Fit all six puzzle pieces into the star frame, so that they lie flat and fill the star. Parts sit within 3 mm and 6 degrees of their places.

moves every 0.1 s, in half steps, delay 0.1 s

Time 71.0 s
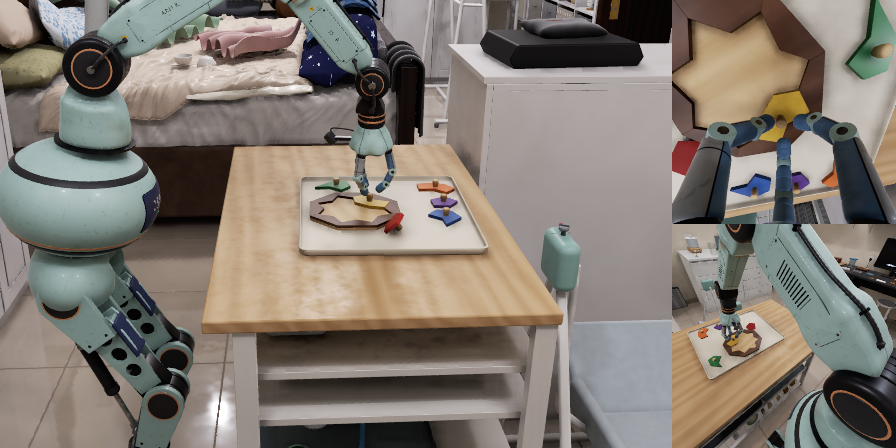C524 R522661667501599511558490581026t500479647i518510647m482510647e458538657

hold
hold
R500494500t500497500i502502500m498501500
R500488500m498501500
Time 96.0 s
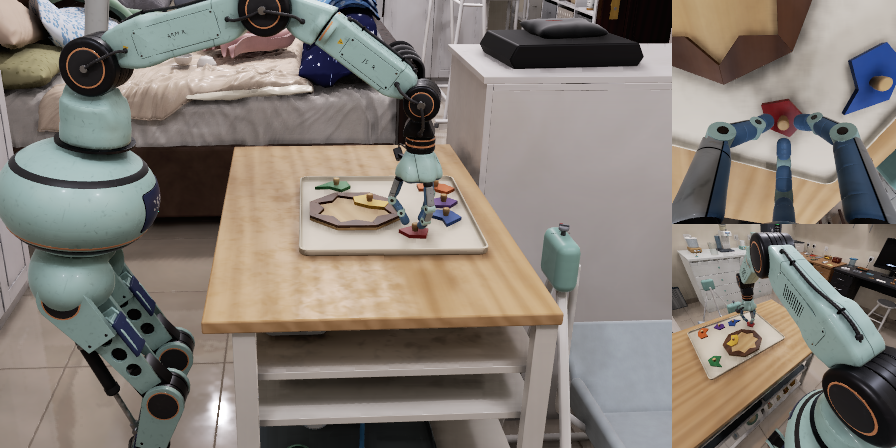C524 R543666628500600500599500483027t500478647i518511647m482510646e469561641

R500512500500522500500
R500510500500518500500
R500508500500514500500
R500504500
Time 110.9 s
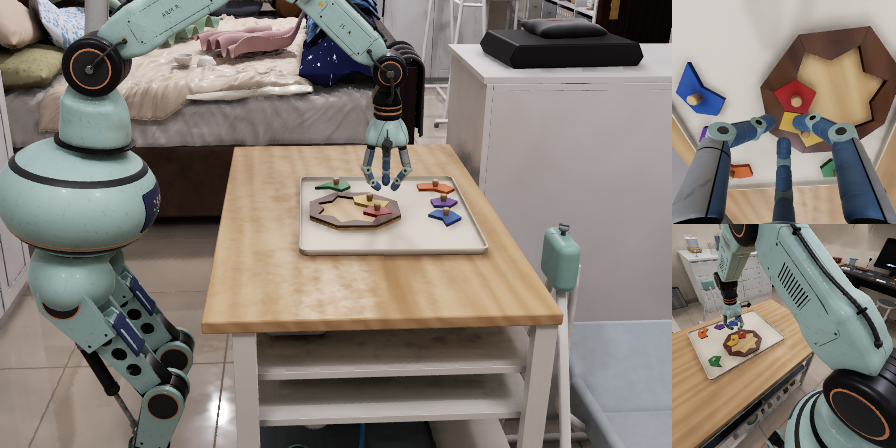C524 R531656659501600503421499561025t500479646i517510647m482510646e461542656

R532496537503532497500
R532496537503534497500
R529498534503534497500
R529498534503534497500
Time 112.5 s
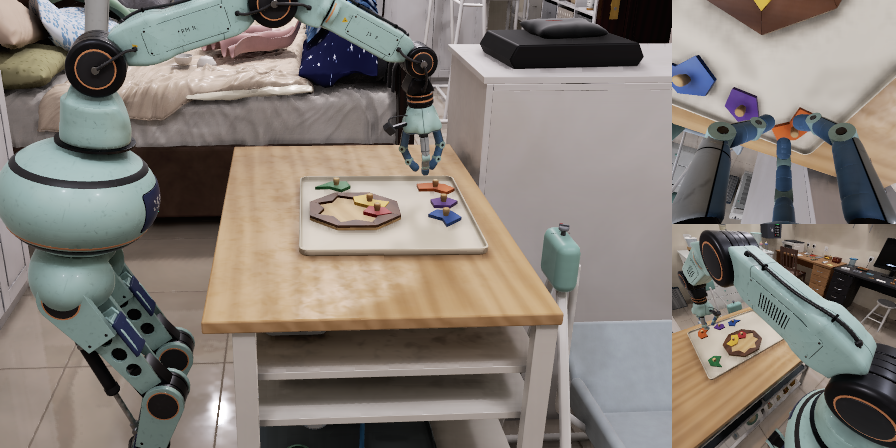C524 R555656687512599504504495600025t500479646i518510647m482510646e469563669

R520506522501518498500
R518506520501516498500
R515504519502512500500
R514504515502510500500
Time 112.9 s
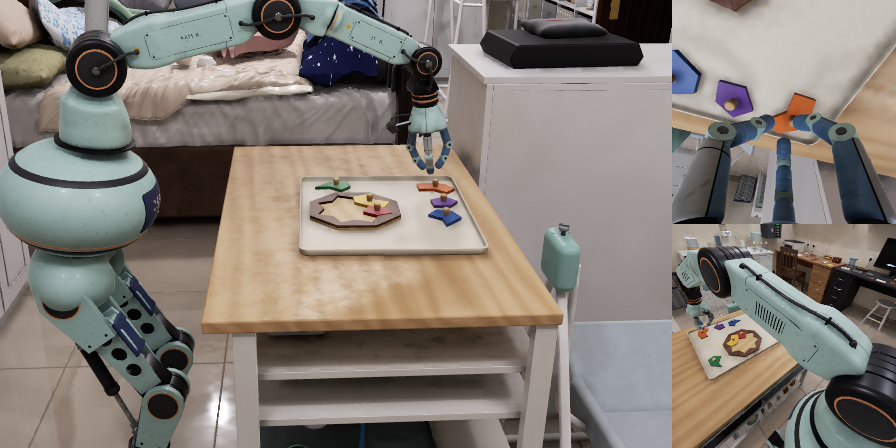C524 R559657691513599504517494598025t500479646i518510647m482510646e470570672

R514506515501510498500
R514508513501510498500
R512508514502508500500
R509510512500506500500
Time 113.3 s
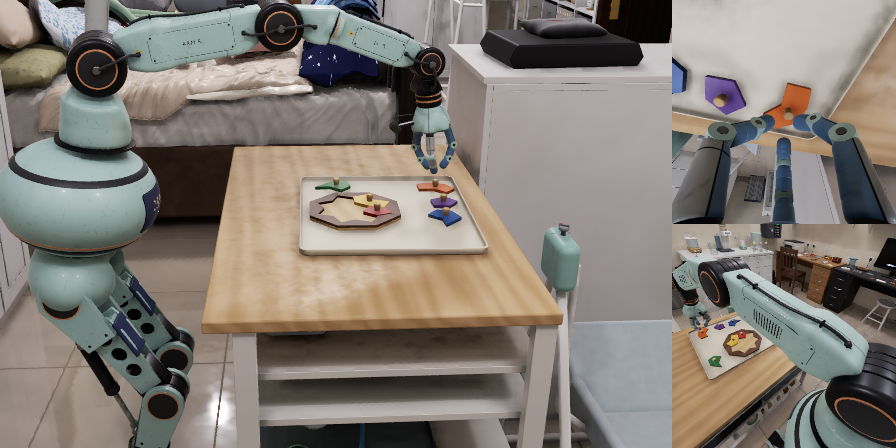C524 R562659694514599504524493597025t500479646i518510647m482510646e471577673

R506514509500504500500
R503516503500504500500
R502516501
R500514500
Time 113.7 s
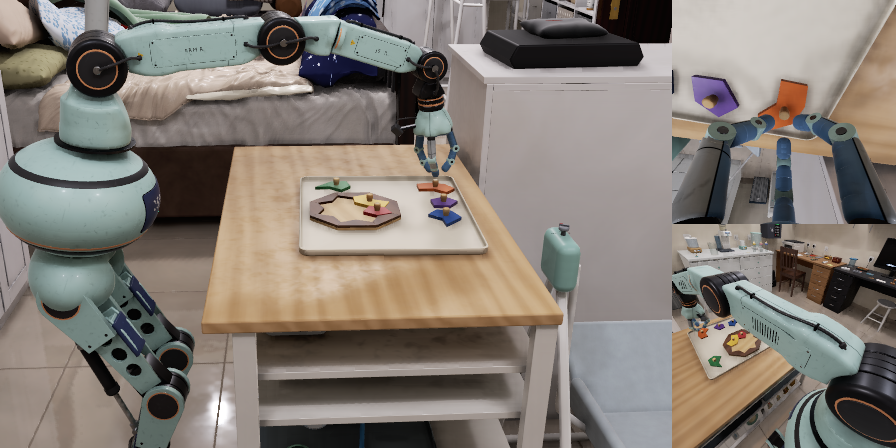C524 R563661696514599503528493596025t500479646i518510647m482510646e472582674

R500510500
hold
hold
hold
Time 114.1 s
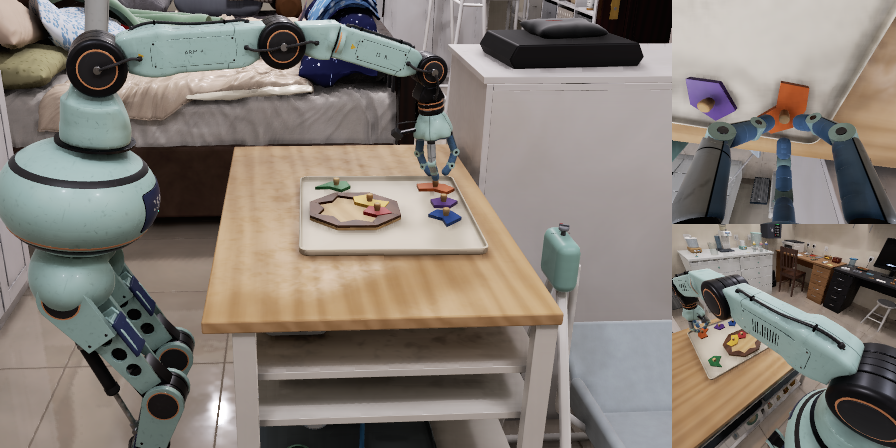C524 R563663696514599503528493596025t500479646i518510647m482510646e472583674

hold
R500504500
R498508500
R498510500
R498510500
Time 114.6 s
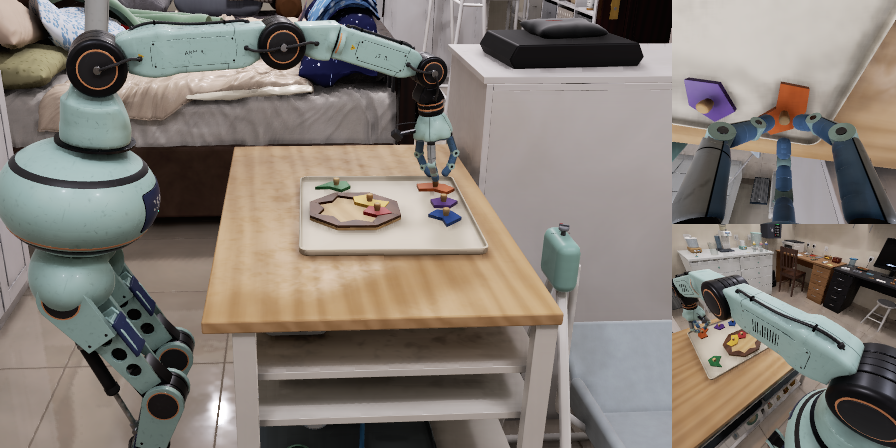C524 R563664696514599503528493596025t500479646i518510647m482510646e472583674

R500512500
R500514500
R500514500
R500514500
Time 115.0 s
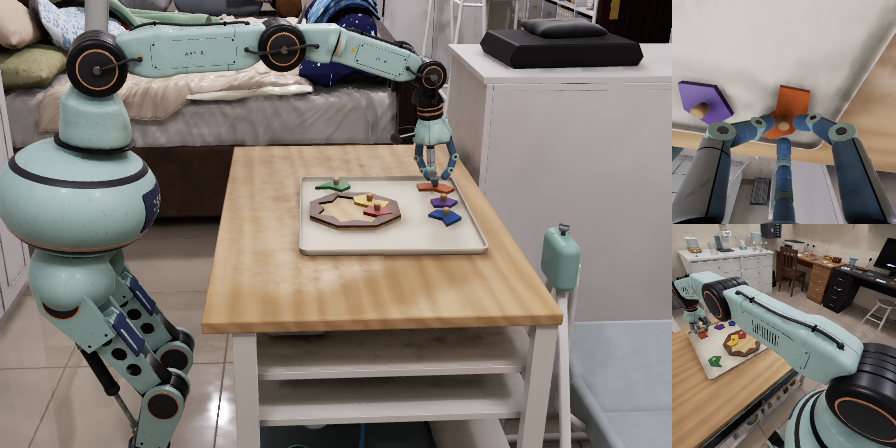C524 R563667696514599503528493596025t500479646i518510647m482510646e472585675

R500512500
R500508500
hold
Ri501500500
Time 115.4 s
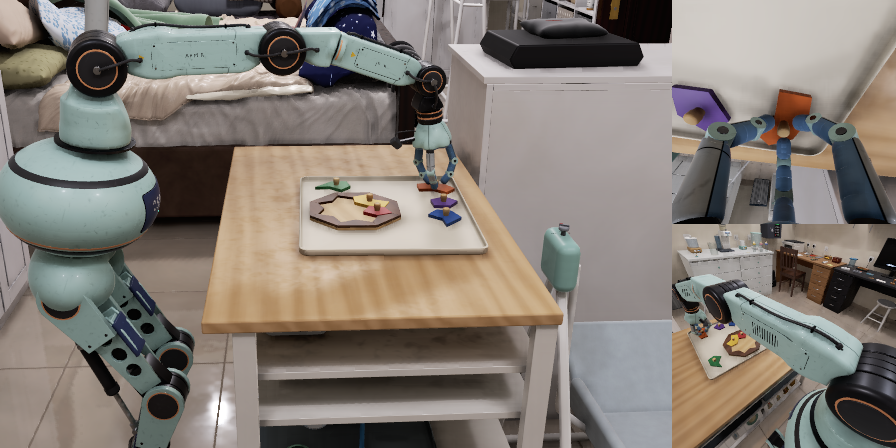C524 R563669696514599503528493596025t500479646i517510646m482510646e472586675

hold
Ri502500500
Rt500504500i498498501m504498500
hold
Rt500504500i497498501m504498500
Rt500504500i497498500m504498500
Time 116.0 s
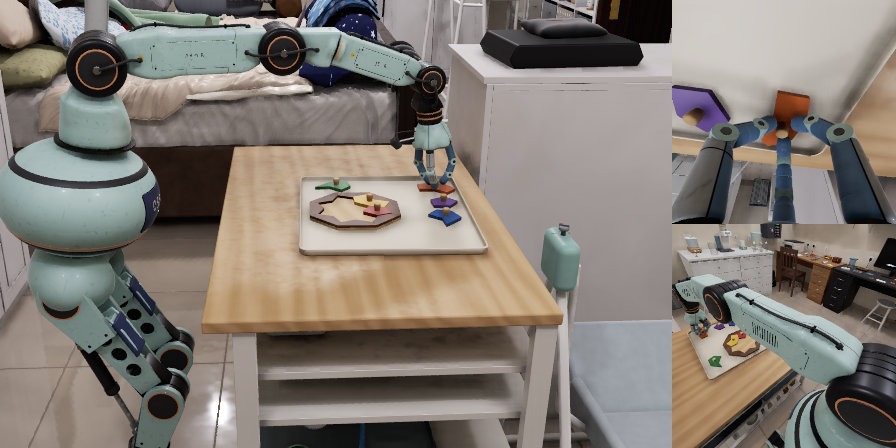C524 R563669696514599503528493596018t500483646i514508646m486508647e472586675

Rt500504500i496498500m504498500
Rt500499500m504498500
Rt500499500i497498501m500500499
Ri497498500
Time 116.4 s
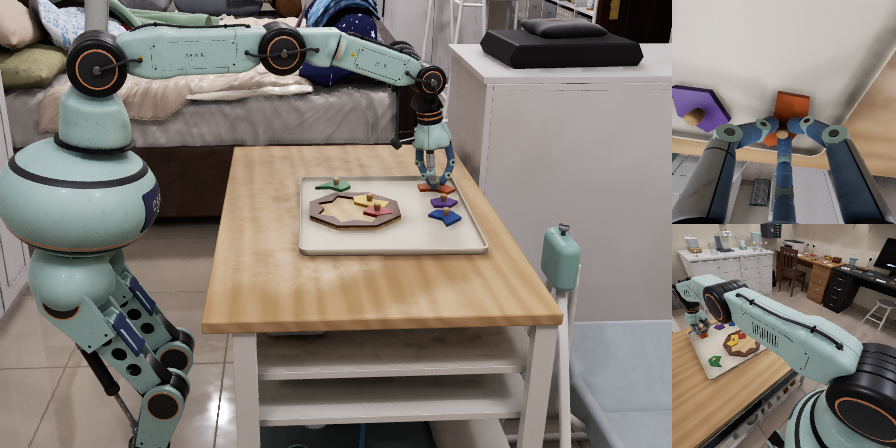C524 R563669696514599503528493596013t500483647i511506646m487508647e472586675

Ri496498500m499500499
Ri496497500
Rt500505498i495497497m506496497
Rt500511495i491494493m512493493
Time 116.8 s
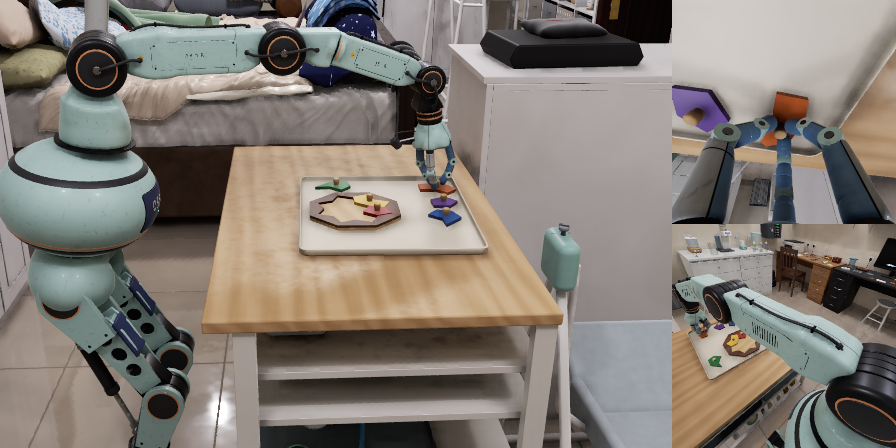C524 R563669696514599503528493596012t500482647i508505647m486508646e472586675

Rt500515493i487492490m517490490
hold
Rm515491492
Ri489493493m513490492
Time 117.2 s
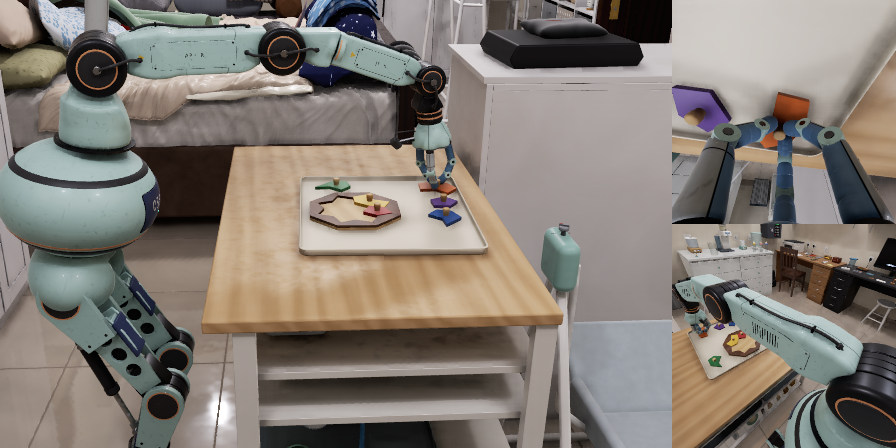C524 R563669696514599503528493596009t500483647i506504644m490508645e472586675

Rm511489493
hold
R500502500
R500500500
R500496500i490493494m511488493
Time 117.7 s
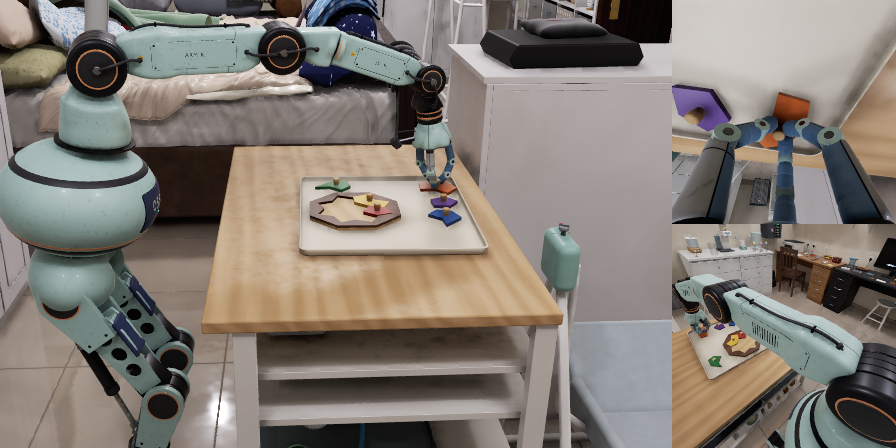C524 R563668696514599503527493596008t500483647i506503644m490507645e472586675

R500494500t500515492
R500492500t500513493i495495496m508490494
R500492500t500511494i498497498m505491495
R500492500
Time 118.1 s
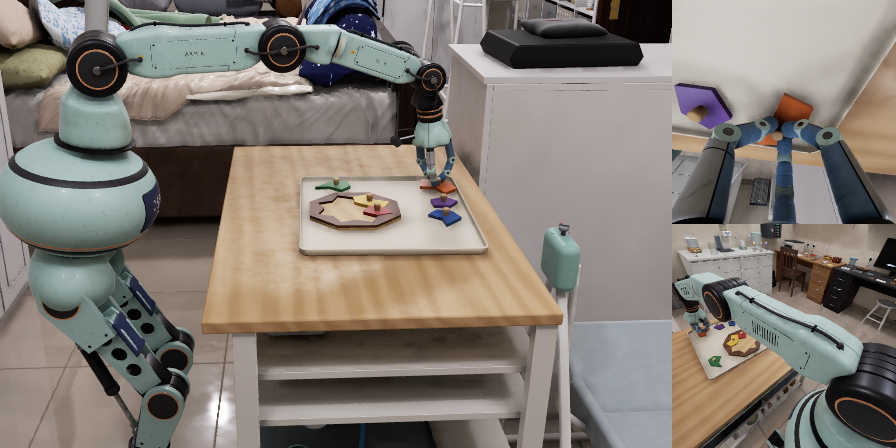C524 R563667696514599503528493596007t500483647i505503644m490507645e472584674

R500492500
hold
hold
hold
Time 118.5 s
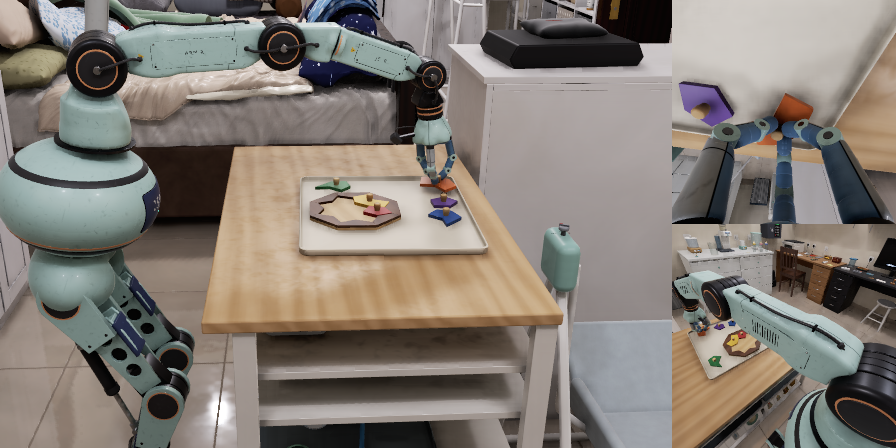C524 R563666696514599503528493596007t500483646i505503644m489506645e472584674

Rt500512495i499496499
hold
hold
R500494500
R500488500
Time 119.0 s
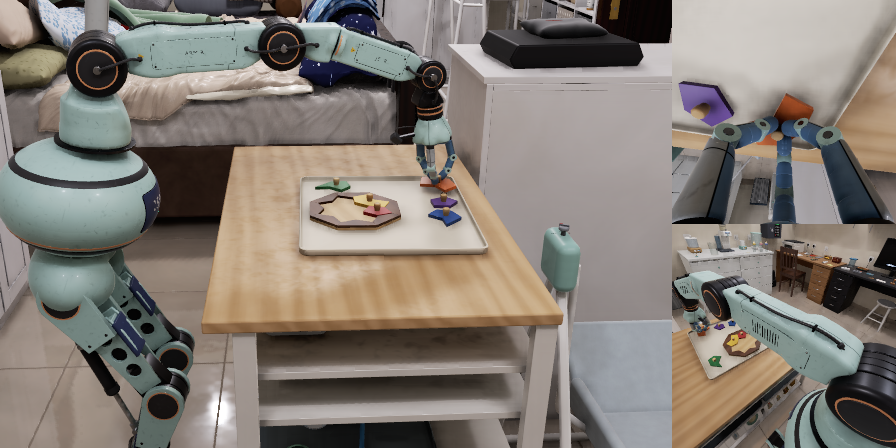C524 R563666696514599503528493596008t500484647i506502644m489507645e472583674

R500482500t500512494i497499499m506489495
R500480500
R500478500
R498478499
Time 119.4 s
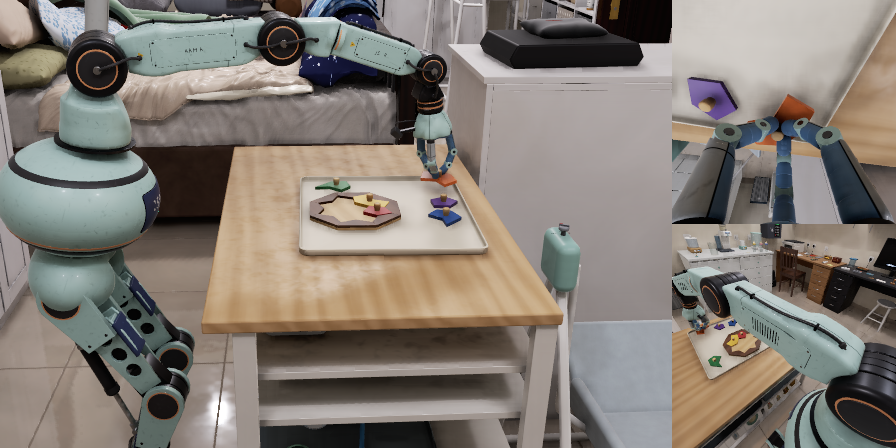C524 R563661696515599503528493596008t500484646i506502645m488507646e471580674

R495480495500498500500
R492484492
R489488488500498500500
R487490489498496500500
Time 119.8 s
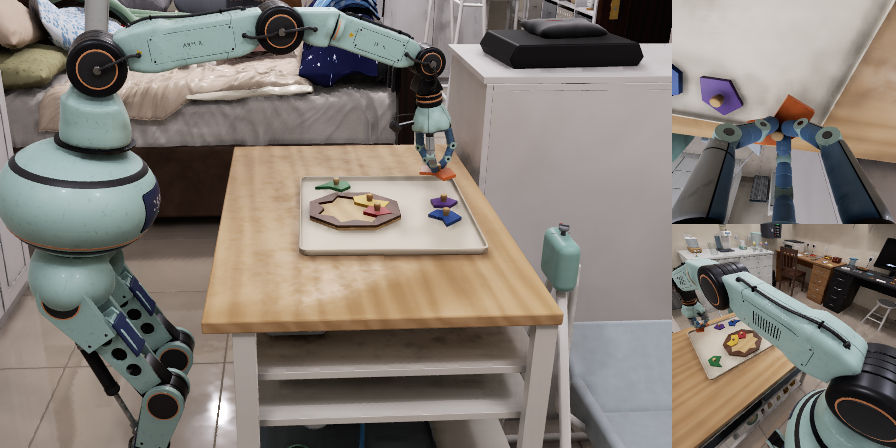C524 R561658694515599503526493596008t500484646i506502645m488507646e471573673

R487490489498496500500
R486492487
R485494483500496500500i498500499m508489494
R483492484498494500500
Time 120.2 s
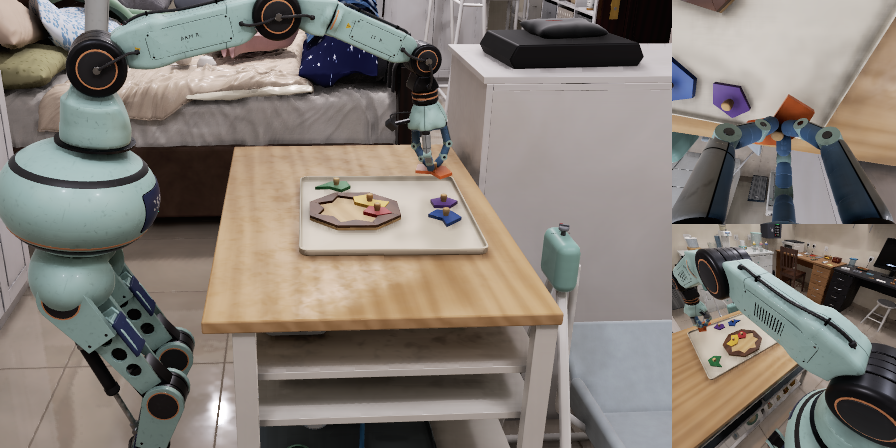C524 R559656691515599503524493597008t500484646i506502645m488507646e469566672

R482494484498496500500
R481494482498496500500
R481494480498494500500
R478494479498494500500
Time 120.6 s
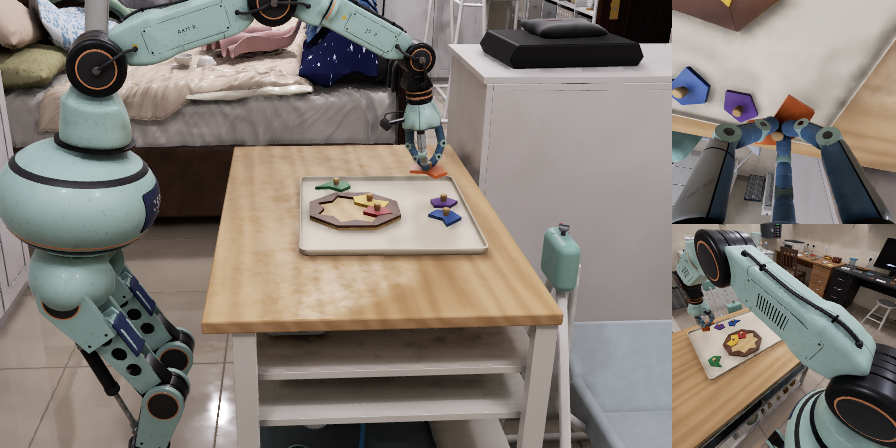C524 R554655687514599502520495598008t500484646i506503645m488507646e467558670

R478496479498492500500
R478496479498492500500
R476496479498492500500
R476496477498492500500
